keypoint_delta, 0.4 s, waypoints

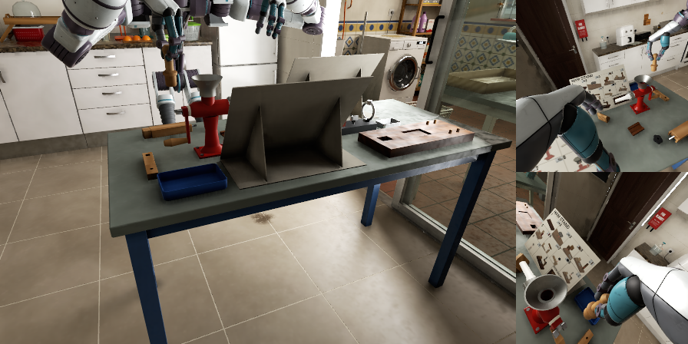R -232 122 883, 0 100 1, 74 1 -68, 9, tips 21 43 153, 33 69 154, 9 76 155. L 29 100 1322, -31 94 -13, -38 0 92, 113, tips 22 9 153, 34 -124 155, 9 -124 155. Base. Camera 1230, 1 47 88, 100 -1 0

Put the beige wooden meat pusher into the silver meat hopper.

R560460569504500492496500512t503532487i498487495m499483492 L500500500503500495499500504t500500500i500500500m500500500 B500500500
